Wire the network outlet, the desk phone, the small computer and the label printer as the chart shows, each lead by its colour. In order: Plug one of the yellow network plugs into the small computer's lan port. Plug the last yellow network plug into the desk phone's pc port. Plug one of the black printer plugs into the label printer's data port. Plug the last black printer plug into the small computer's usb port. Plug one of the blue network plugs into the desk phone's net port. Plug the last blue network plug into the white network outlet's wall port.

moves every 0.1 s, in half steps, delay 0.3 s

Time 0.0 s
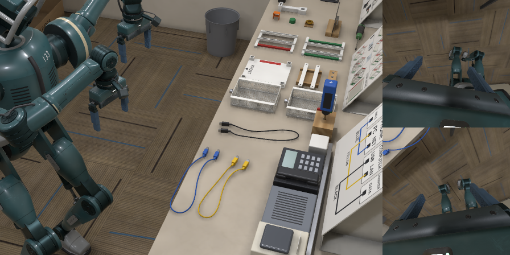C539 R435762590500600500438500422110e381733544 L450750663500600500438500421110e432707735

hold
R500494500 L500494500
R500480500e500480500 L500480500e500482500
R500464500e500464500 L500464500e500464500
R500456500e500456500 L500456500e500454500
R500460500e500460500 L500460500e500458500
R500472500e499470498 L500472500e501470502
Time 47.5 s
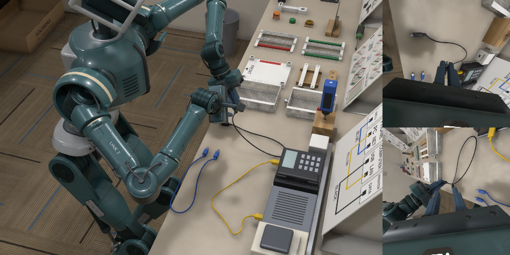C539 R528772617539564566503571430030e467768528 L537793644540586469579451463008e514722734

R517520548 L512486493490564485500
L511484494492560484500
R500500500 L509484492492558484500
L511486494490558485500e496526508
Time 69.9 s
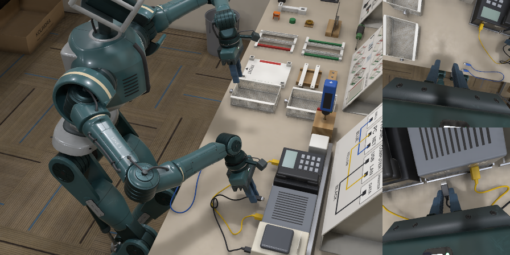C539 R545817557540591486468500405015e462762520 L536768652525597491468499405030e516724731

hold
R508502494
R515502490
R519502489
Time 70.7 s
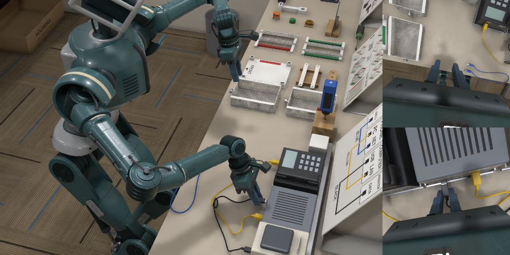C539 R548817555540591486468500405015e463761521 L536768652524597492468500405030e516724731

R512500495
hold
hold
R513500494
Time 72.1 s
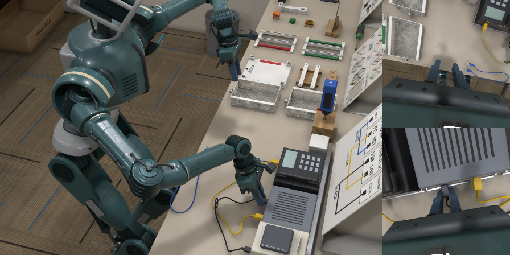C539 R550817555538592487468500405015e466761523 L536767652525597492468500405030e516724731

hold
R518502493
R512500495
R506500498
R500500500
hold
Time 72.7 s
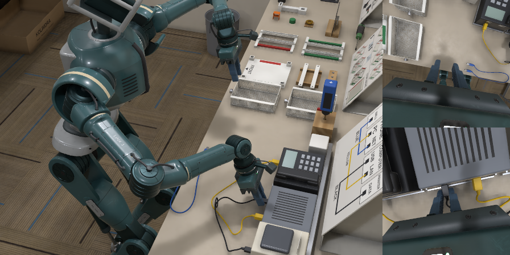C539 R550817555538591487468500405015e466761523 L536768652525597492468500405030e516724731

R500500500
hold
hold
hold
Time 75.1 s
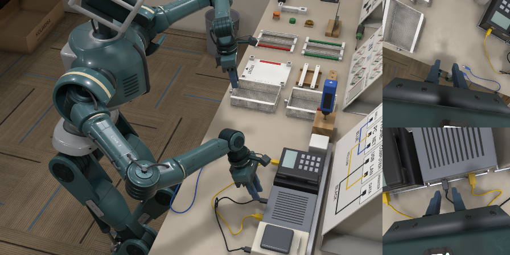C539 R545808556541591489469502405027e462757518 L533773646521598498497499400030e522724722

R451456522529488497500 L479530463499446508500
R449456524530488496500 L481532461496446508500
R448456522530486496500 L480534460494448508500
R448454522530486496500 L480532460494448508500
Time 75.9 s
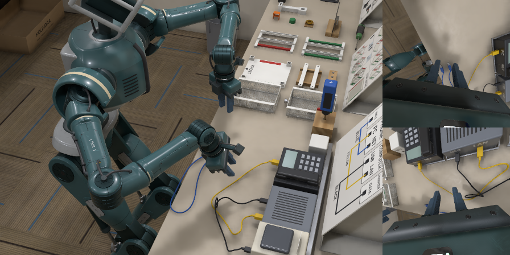C539 R524788565544584531487541410030e438753506 L525787629506600505568499427030e529727702

R450452521530486496500 L486534467494452505500
R448452519530486496500 L488546473495464504500
R448452519529488497500 L492566481497484503500
R457462514523490496500 L497562490e502526483
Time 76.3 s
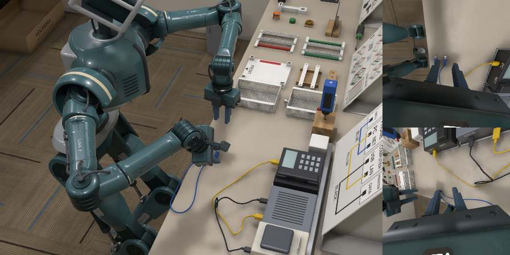C539 R512778569542574552496559419030e426750503 L521793622501600501590500456030e531732696

R479482509 L499534496
hold
hold
hold
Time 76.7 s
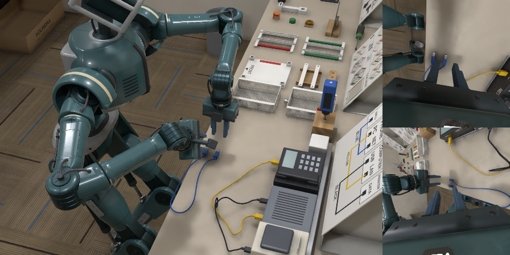C539 R504770571540564565503571429030e416748502 L520804619500600500593500463030e531736693

hold
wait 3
L496524495500498500500
L494548489
L493562488
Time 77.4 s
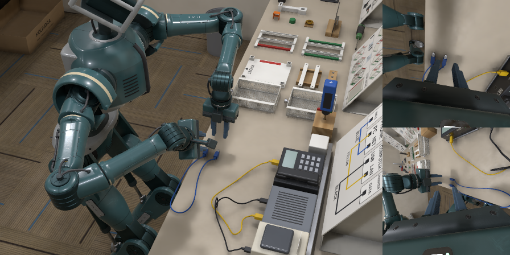C539 R504770572540564566503571429030e417748502 L520804619500600500593500463030e531736693

L495560488
L496554493
R500502500 L496544495
L497528497
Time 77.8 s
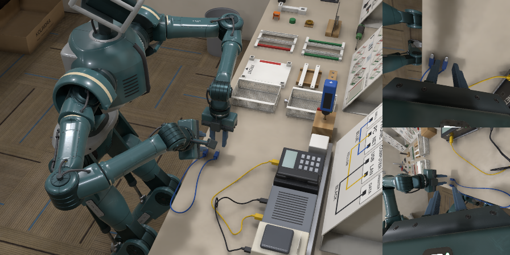C539 R504771572540564566503571429030e417748502 L519815617500600500593501464030e531743689

L500514500
L500506500
hold
hold
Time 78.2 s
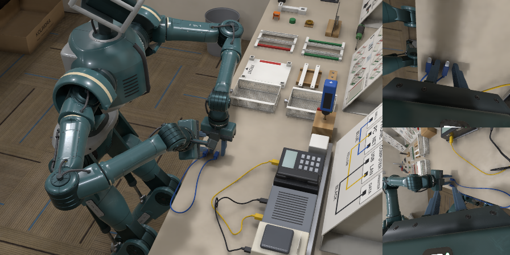C539 R504771572540564566503571429030e417748502 L518822616500600500593500463030e531746688

L500500500500500500470
hold
hold
hold
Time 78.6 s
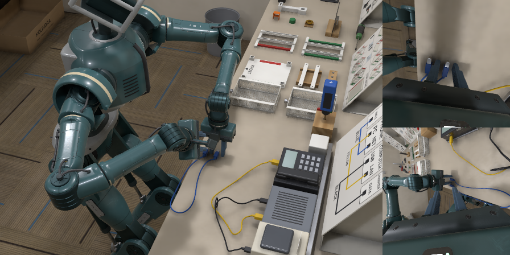C539 R504771572540564566503571429030e417748502 L518822617500600500593500463025e531747688

hold
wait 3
L502452499
L500408497499502498500
L502404490495512494500
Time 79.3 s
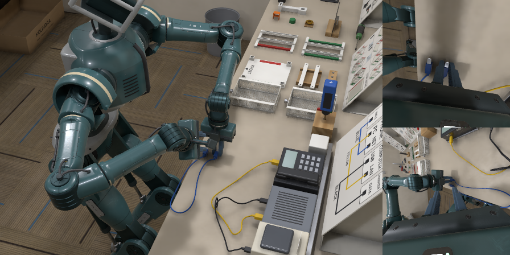C539 R504771572540564566503571429030e417748502 L518822617500600500593500463012e531747688

L503428485491524486500
L506450479486536480500
R502502506 L508464475481544477500
R515516534 L508472472480548475500e500478518
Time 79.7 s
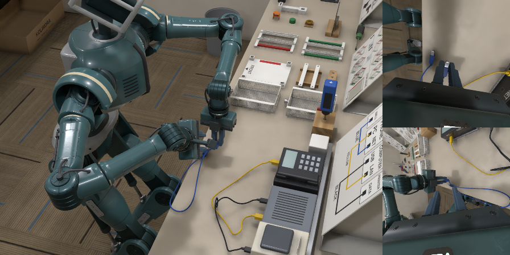C539 R504771572540564566503571429030e417748502 L519807615503600497591496458012e531738690

R529532567 L507474471478548474500
R536542584 L506476469478546477500
R535542583 L503476469475546479500
R521526553 L503472469472546485500
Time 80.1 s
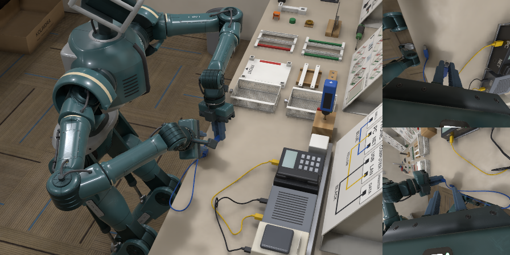C539 R506773576540564566503571429030e423751502 L520799610517597482571475434012e531733692

R508508519 L500472469470546489500
L499472467468546490500
L499474467468548490500
R500500500 L497472468468548490500
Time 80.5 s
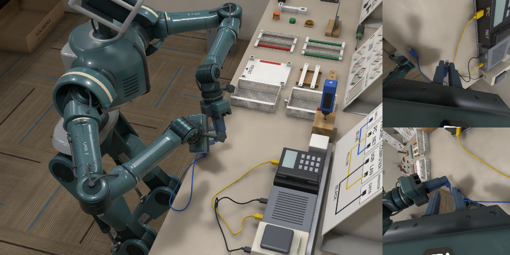C539 R512780590540564566503571429030e434757505 L521794604520588458541453422012e530734700

L497472471470544491500
L499482483479528494500e494502515
L501494494
hold
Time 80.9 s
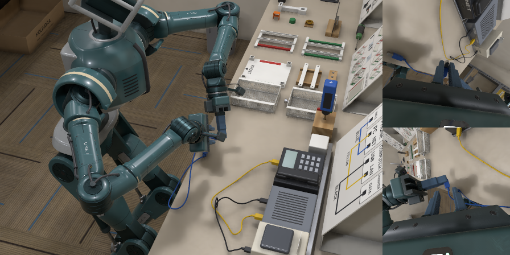C539 R512780590540564565503571429030e434757505 L521788597508575434511434426012e529738707

L500500500
hold
hold
hold
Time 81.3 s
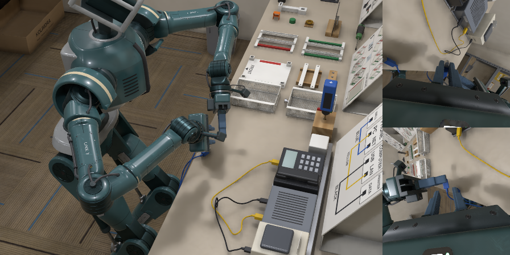C539 R512780590540564566503571429030e434757505 L521786595503571429503429429012e528737708

hold
hold
hold
R507512512501498502503
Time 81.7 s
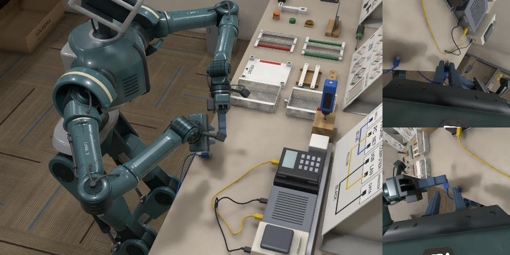C539 R512780590540564566503571429030e434757505 L521786595503571429503429429012e528737708

R515524524500496503500
R520532530500498503495
R520530530
R514522523
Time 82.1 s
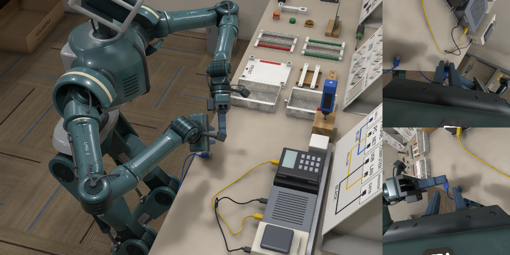C539 R513781592539564566503571430033e437759507 L521786595503571429503429429012e528737708

R507512512
hold
R501502502
hold
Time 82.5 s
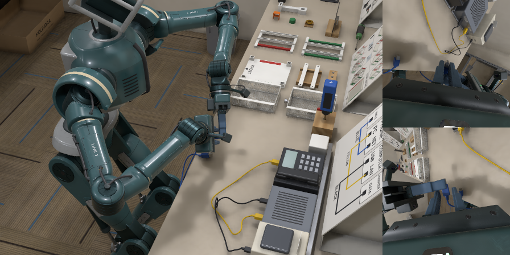C539 R516786597538565566503571429028e442762509 L521786595503571429503429429012e528737708

R500500500500500500472
hold
hold
hold
hold
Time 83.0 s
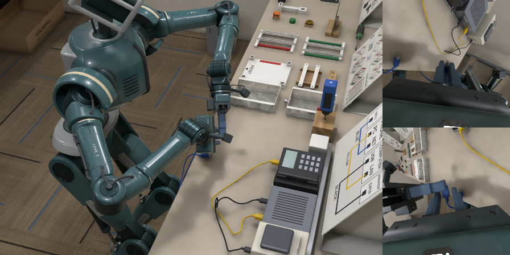C539 R516787597538565566502571429023e442762509 L521786595503571429503429429012e528737708

hold
hold
hold
L500500500500500500515
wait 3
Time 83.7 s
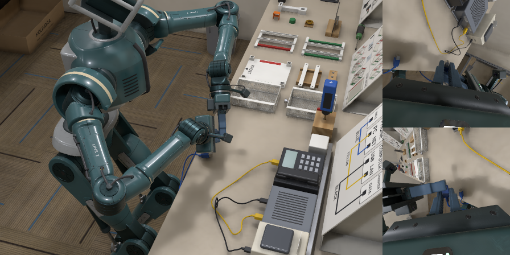C539 R516787597538565566503571429015e442762509 L521786595503571429503429429012e528737708

hold
hold
L497490518503500500500
L493470548507502499500
R496498493e493490495 L489474559519506497503
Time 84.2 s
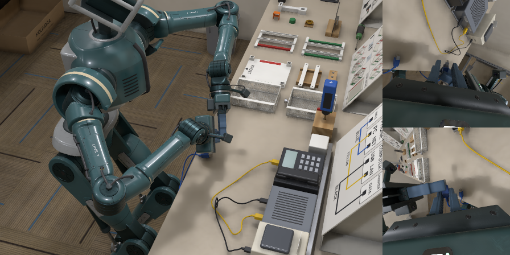C539 R516787597538565566502571429015e442762509 L521786595503571429503429429027e528737708

R489494478 L486504546536510496500
R486492465 L482534528550514498500
R485492460 L481548521554514497500
R487490462 L481550521556514495500
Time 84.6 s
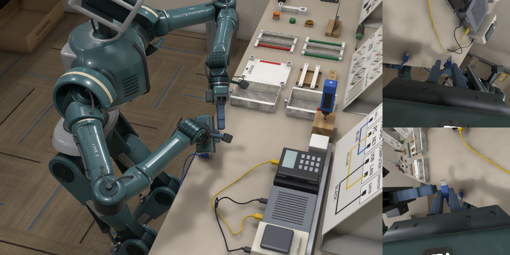C539 R516787596538565566503571429015e440760508 L519783604502577436501436423030e527731712

R487490462 L482548522556514495500
R488492461 L484546521553514495500
R488490461 L487546519547512495500
R487490462 L489558515536510496500e498502429
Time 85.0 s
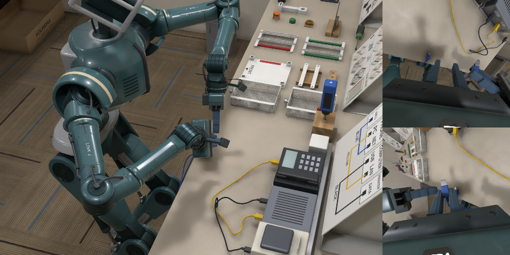C539 R513785588538565566503571429015e433757505 L515792609499595470491470405030e530726695

R487492462 L491576508
R489494471 L495568504
R494496487 L497536503
hold
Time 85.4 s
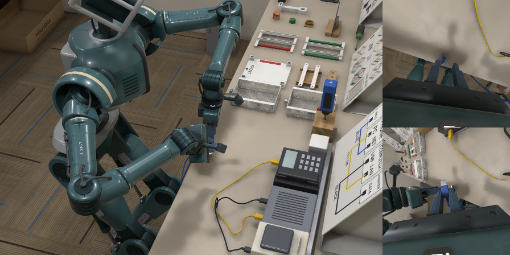C539 R510783580538565566503571429015e426755503 L512803612500600500483500402030e530727681

R500500500
hold
hold
hold
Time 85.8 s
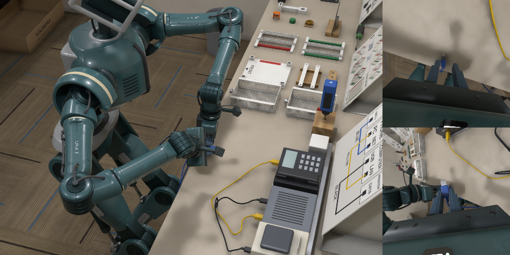C539 R509782577538565566502571429015e424754503 L512810613500600500483500402030e531730681

hold
hold
hold
hold
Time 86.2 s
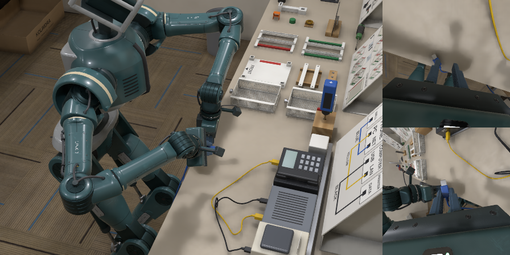C539 R509782577538565566503571429015e424754503 L512810613500600500483500402030e531730681

hold
L500500510500480500500
L501500520500460500500
L501500523500450500500
L499500524500448500500
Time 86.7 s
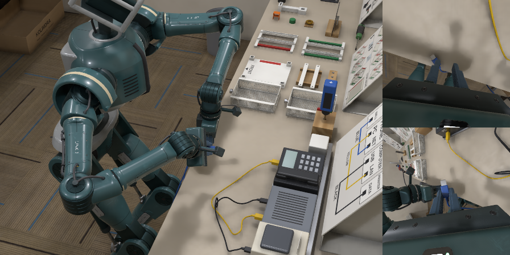C539 R509782577538565566502571429015e424754503 L512810613500600500487500401030e531730681

L499500524500448500500
L499500524500450500500
L499500524501450502500
L501500523501454502500
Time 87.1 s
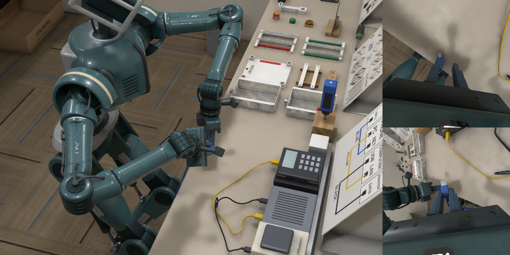C539 R509782577538565566503571429015e424754503 L512810618500600500520500402030e531730685

L500500516500470500500e499494511
hold
hold
hold
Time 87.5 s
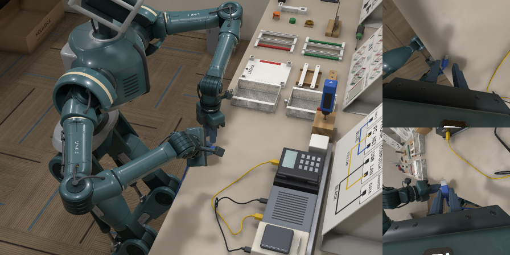C539 R509782577538565566503571429015e424754503 L512810622500600500551500414030e531730690

L499524496498498501500
L496548493500496503500
L495556494500496503500
L497546497
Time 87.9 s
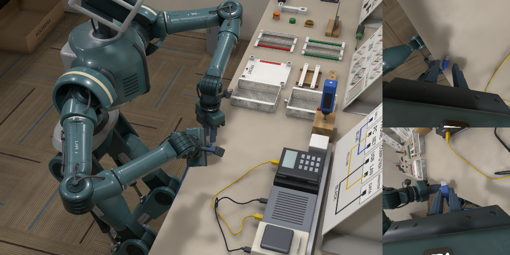C539 R509782577538565566503571429015e424754503 L512812622500600500554500416030e531730690

L500530500
L500516500
hold
hold
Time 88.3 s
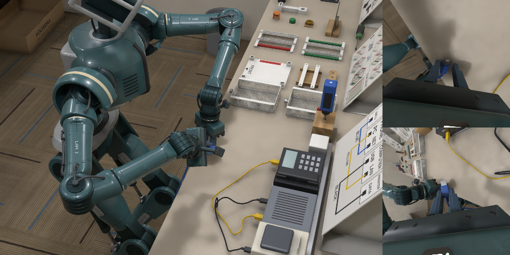C539 R509782577538565566502571429015e424754503 L511821621499600500555501417030e531735688

L500500500500500500470
hold
hold
hold
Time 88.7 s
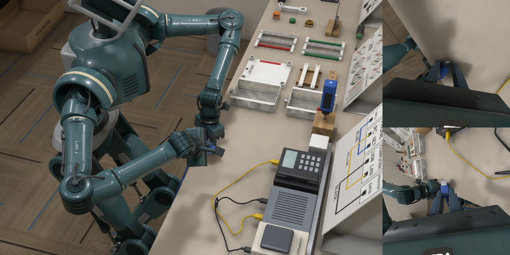C539 R509782577538565566503571429015e424754503 L511822621499600500555500417028e531736687

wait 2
R532516507483508504500 L523464502
R563530513465514505500 L548430502500502500500
R579534517457518504500 L578436503496516498500
R580534515455520506500 L593466506493532498500
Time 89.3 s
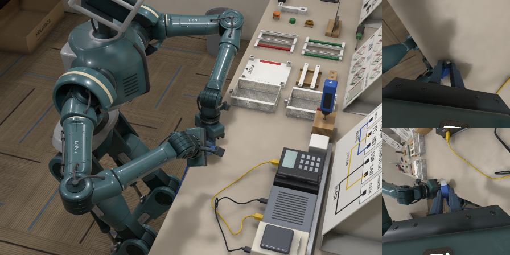C539 R510782577538566565502570429015e427754504 L511822621499600500555501416019e531735688

R577532514455522506500 L604488507490540498500
R578530513455522506500 L609496506490542498500e497504528
R578530513455520506500e613484565 L609500506489542496500
R577530512455520506500 L610498505491542495500
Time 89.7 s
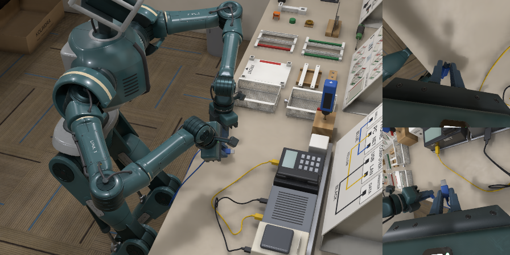C539 R525790581541583538489546412015e451756511 L528811623499600497542497409019e530731697

R570532509456520503500 L609500506491540495500
R559538506459518503500 L606502506491540495500
R547550503473512502500 L600508505491540495500
R537564503 L590514506492536496500
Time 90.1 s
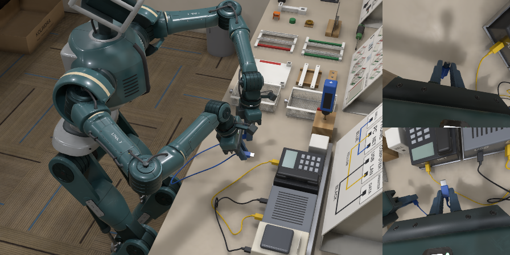C539 R541796584541591504475515405015e473753526 L551810624499599489514490401019e530734699

R526572500 L566524505495524497500
R517570496 L543530501
R512552495 L528538500
R509532495 L521540501500500500500
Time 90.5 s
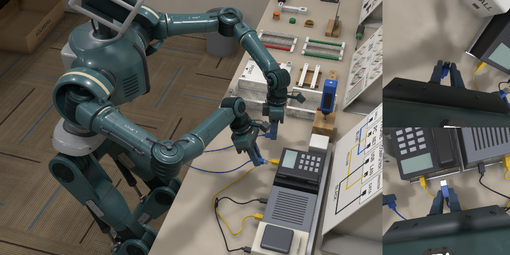C539 R550805585540591486468500405015e479755535 L569812626498599484490484402019e531739696

R506516498 L513530500
L504516499
L500506500
L500504500500500500515
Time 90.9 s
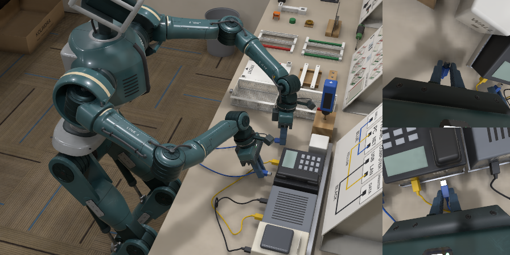C539 R553817584540591486468500405015e479760537 L576820626498599483485483403019e531746690

L500502500500500500508
hold
hold
L498494501
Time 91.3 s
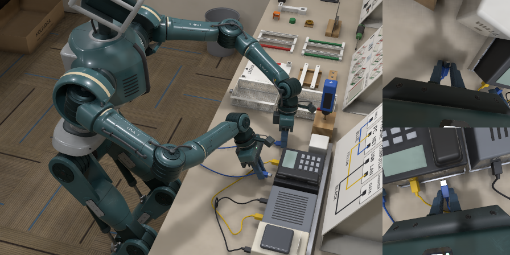C539 R553817584540591487468500405015e479760537 L577822626498599483485483403029e531746690

L494472505502498493500
L489448509504498483503
L479452507507498471500
L473470502512496461500e498442523
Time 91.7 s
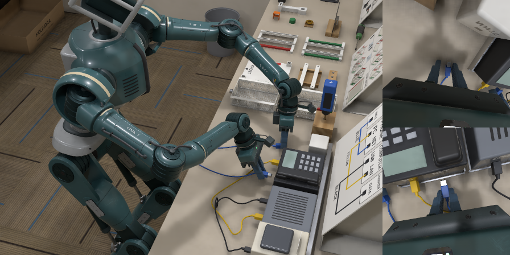C539 R553817584540591487468500405015e479760537 L577821626498599483485483403027e531746690

L467482498513496456500
L469482497511498457500
L479488499507498474500
L492496499502498490500
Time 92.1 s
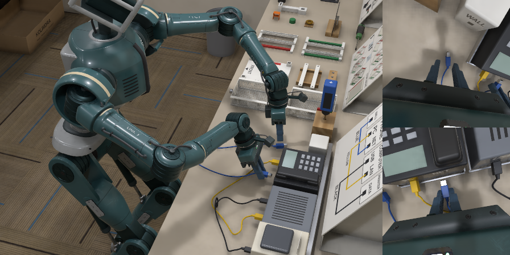C539 R553817584540591487468500405015e479760537 L572812627522597490485494401030e530733697

hold
L500500500500500500500
hold
hold
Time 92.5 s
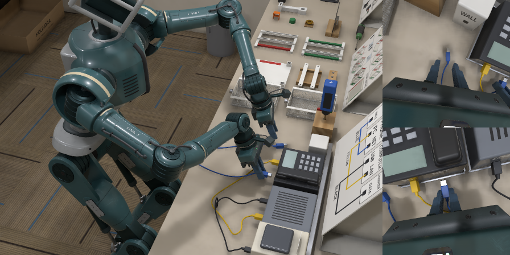C539 R553817584540591487468500405015e479760537 L568810627537593495485500401030e530730697

R496496501
R491494505500500503500
R489492506
R492492506
R501494502501500502500
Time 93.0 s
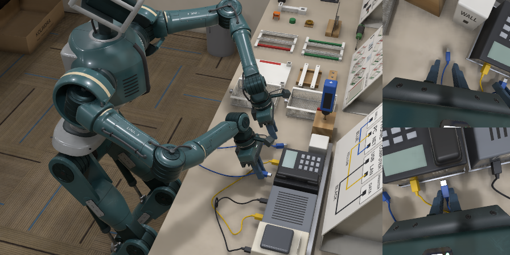C539 R553817584540591487468500405015e479759537 L568810627537593495485500401030e530730697

R510498497
R515500496
R515500496
hold
